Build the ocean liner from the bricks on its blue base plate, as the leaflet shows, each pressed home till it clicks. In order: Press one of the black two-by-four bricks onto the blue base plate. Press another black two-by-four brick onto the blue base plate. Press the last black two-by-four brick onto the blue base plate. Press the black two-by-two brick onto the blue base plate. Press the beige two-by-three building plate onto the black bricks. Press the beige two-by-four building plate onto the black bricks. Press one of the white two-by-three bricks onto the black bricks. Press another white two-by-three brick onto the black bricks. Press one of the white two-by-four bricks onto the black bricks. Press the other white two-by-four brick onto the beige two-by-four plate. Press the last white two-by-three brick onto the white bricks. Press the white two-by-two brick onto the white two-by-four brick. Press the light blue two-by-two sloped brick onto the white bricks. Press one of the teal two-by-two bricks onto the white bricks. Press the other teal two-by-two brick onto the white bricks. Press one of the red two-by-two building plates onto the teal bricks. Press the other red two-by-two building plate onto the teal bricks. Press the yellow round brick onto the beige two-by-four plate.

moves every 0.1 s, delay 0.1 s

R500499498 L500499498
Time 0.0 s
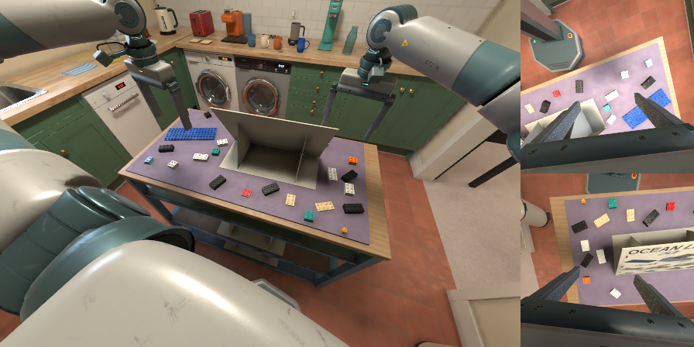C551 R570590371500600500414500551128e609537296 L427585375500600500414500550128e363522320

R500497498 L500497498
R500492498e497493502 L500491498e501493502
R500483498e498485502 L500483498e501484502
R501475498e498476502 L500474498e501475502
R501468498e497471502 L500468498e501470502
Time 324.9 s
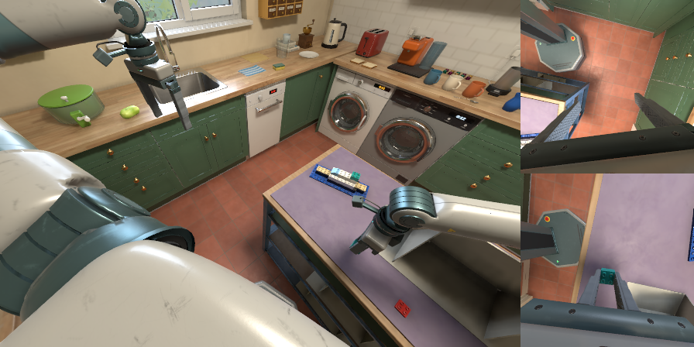C551 R579650298500600499571500570030e648558257 L427585376500600500414500550128e363522320

R486485557501494500500
R489485558501494501500e474491536
R498487559501494501500
R508489560501495500500
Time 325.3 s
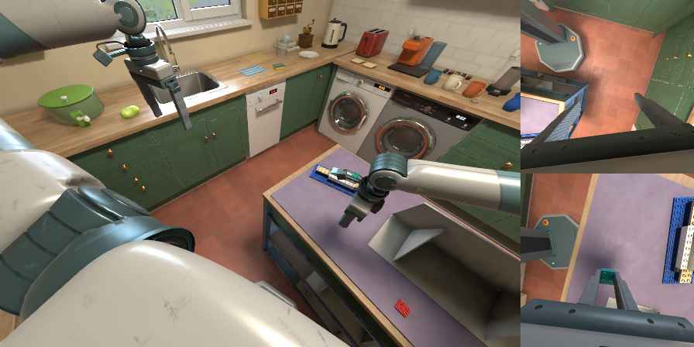C551 R574645318500600499566501575030e639555270 L427585375500600500414500550128e363522320

R517490560501495500500
R520489560501495500500
R520489560501495500500
R519489561501495500500
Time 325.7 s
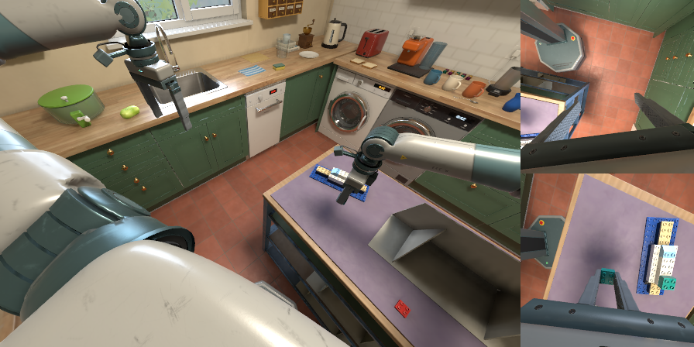C551 R577642339499600499561501579030e633553278 L427585375500600500414500550128e363522320

R518490561501495499500
R519492560501496499500
R524499557501497499500
R530507550
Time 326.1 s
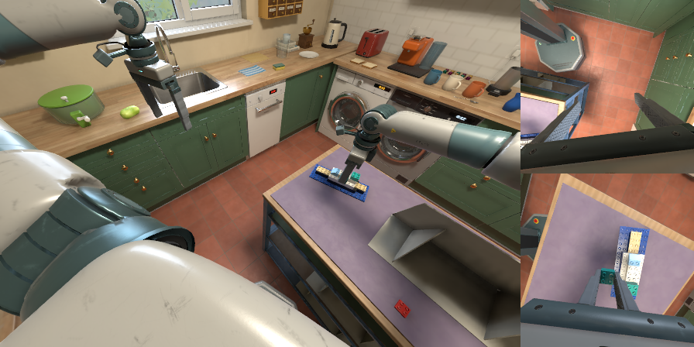C551 R583638360499600498556502583030e623554287 L427585375500600500414500550128e363522320

R525516533
R516520516
R507516504
hold
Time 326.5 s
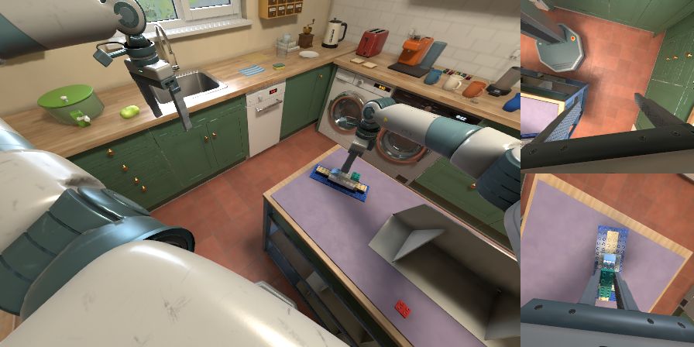C551 R591642374499600498555502583030e614559294 L427585375500600500414500550128e363522319

R501502498501500500500
hold
hold
hold
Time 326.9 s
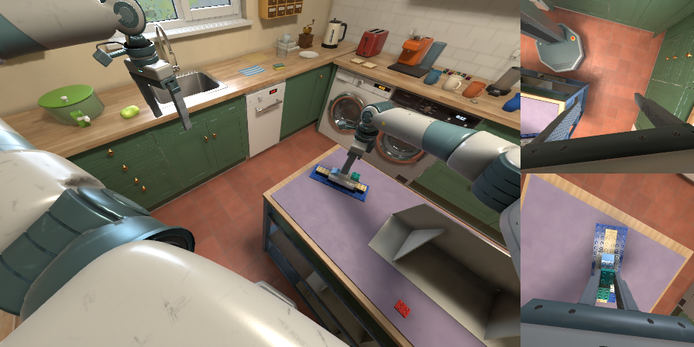C551 R592645374500600499555501583030e614560294 L427585375500600500414500550128e363522320

R500500497
R499500496500499500500
R499502496
R499502497
R500502498
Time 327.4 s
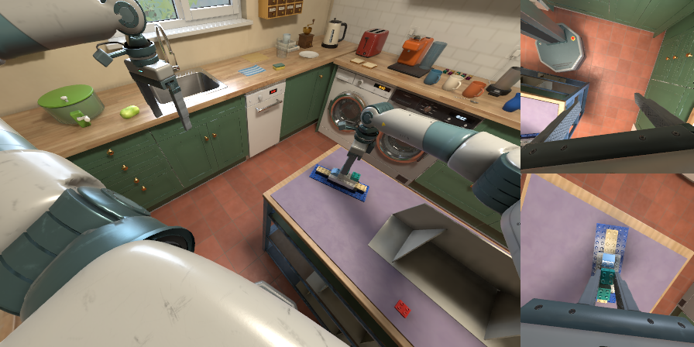C551 R591645374500600499555501584030e614560293 L427585375500600500414500550128e363522320

hold
hold
hold
R500500498
R500501498
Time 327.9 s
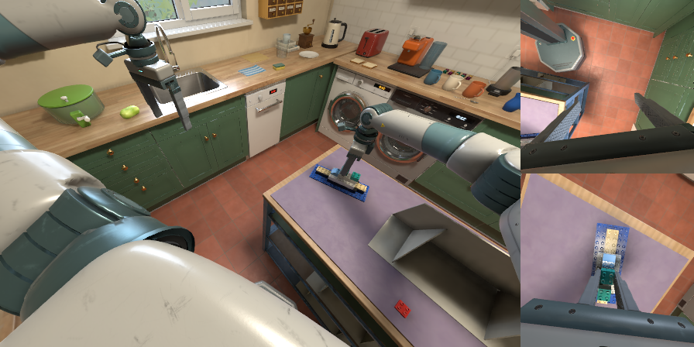C551 R591646374500600499554501584030e614561293 L427585375500600500414500550128e363522320

R500502498
R500503498
hold
hold
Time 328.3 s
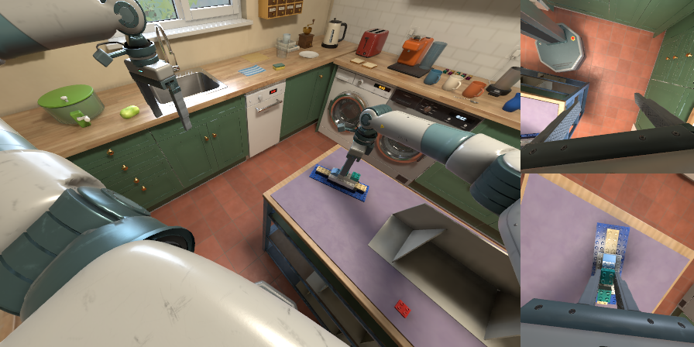C551 R591647374500600499555501584030e614561294 L427585375500600500414500550128e363522320

R500503497
R500506497
R500508497
R500510497
R500512498
R500512498
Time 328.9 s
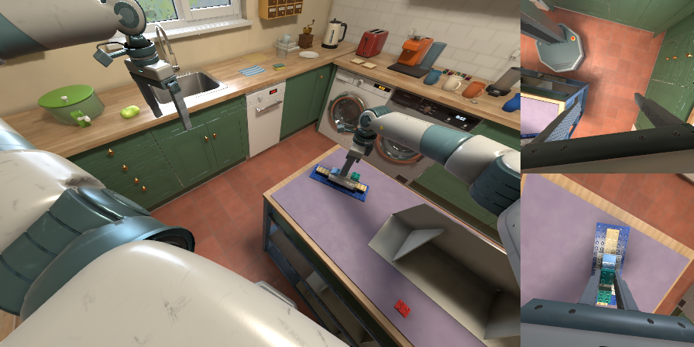C551 R591648374500600500555500584030e614562294 L427585375500600500414500550128e363522320

R500513498
hold
hold
R500509498
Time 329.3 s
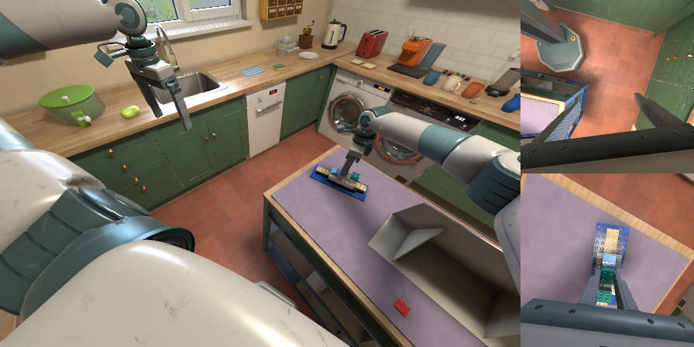C551 R592648375500600500555500584030e614562295 L427585376500600500414500550128e363522321

R500505498
R500501498
R500498498
R500497498
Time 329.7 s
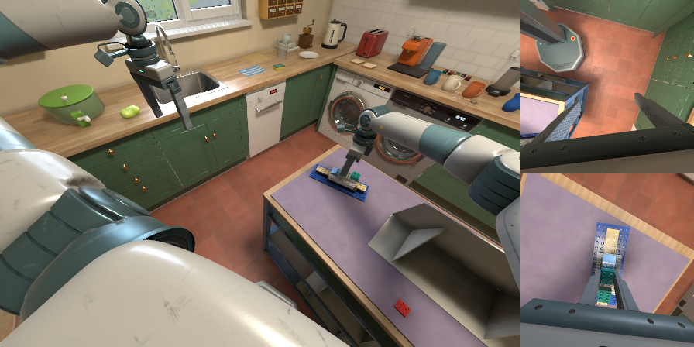C551 R591648374500600500555500584030e614562294 L427585376500600500414500550128e363522320

R499496497
hold
hold
hold
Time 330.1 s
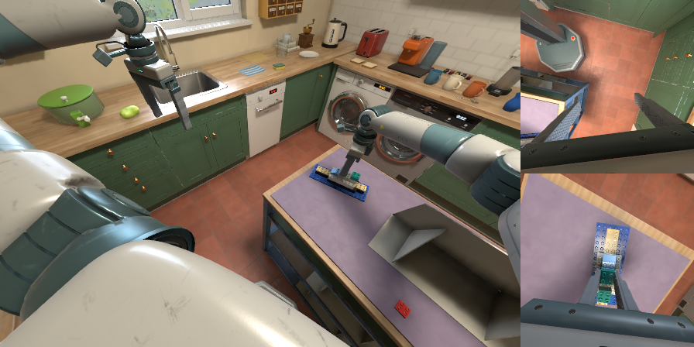C551 R591647373499600499554501584030e614561293 L427585375500600500414500550128e363522319

hold
R501498499
hold
R500499499
R500500498
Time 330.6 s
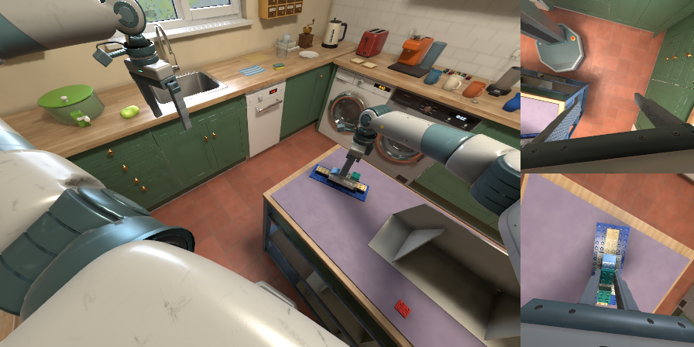C551 R591647374499600499555501584030e614561293 L427585375500600500414500550128e362522319

hold
R500500498
hold
hold
hold
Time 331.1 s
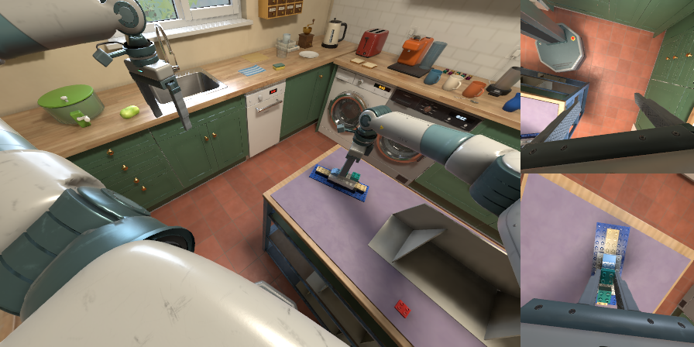C551 R591648374499600499555501584030e614562293 L427585375500600500414500550128e363522320

R500498498500500500515
R500498498500500500513
hold
hold
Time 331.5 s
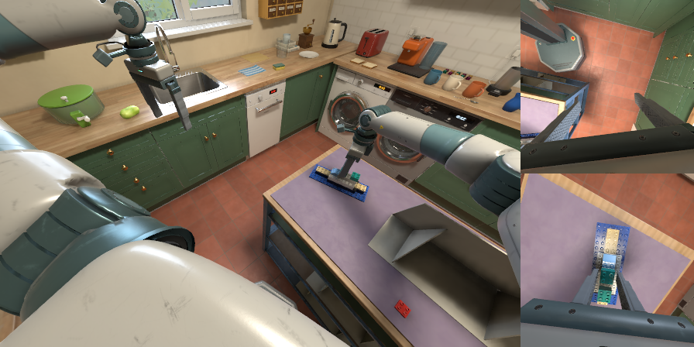C551 R591647374500600499555501584043e614561293 L427585375500600500414500550128e363522320

hold
R501497499
R501492498
R501481498
R500473498
R500476499
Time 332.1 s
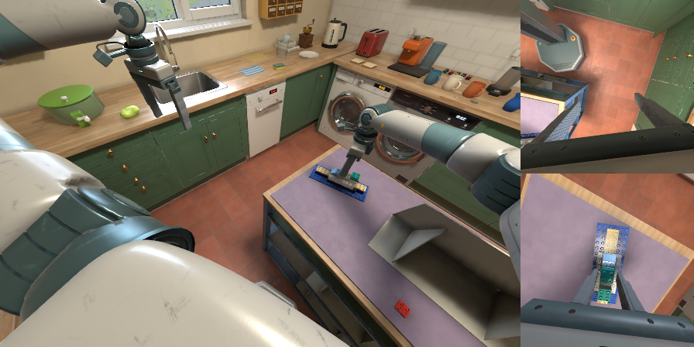C551 R591645373500600499554501584043e614560293 L427585375500600500414500550128e363522320

hold
hold
hold
hold
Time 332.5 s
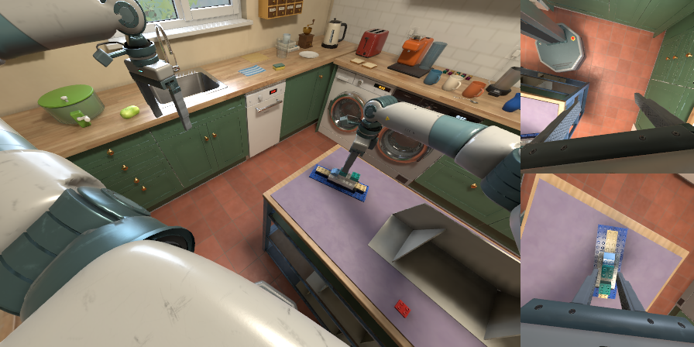C551 R591640374500600499554501584043e615557293 L427585375500600500414500550128e363522320

R495499488500501500500
R489499476e514495490
R480500461501502500500
R475501450501502500500
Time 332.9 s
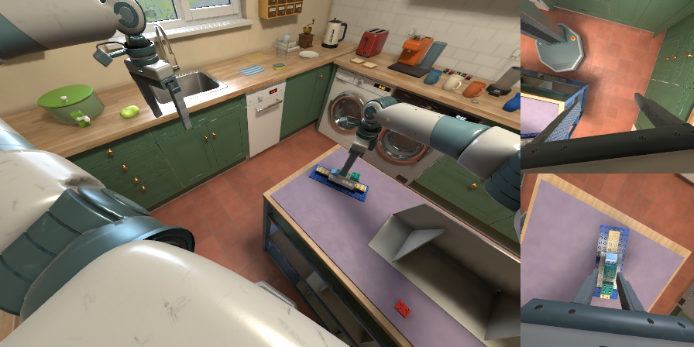C551 R590639371500600499555501583043e617556291 L427585375500600500414500550128e363522319

R472502443500503500500
R473504440500504500500
R477508438499505501500
R481510437499506501500
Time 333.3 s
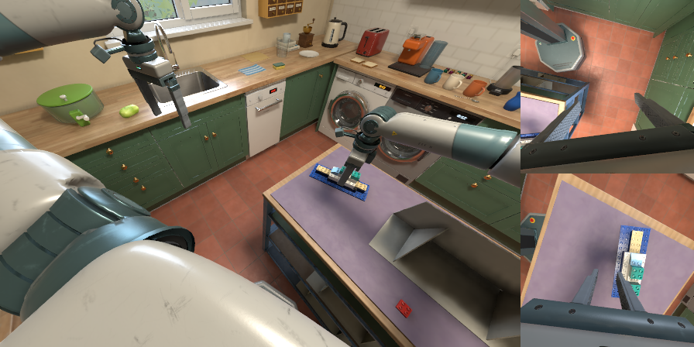C551 R581639354501600501558499582043e627552284 L427583375500600500414500550128e363521320

R484511437499507501500e521502478
R486511436499507501500
R490510436499507501500
R494510437499507501500
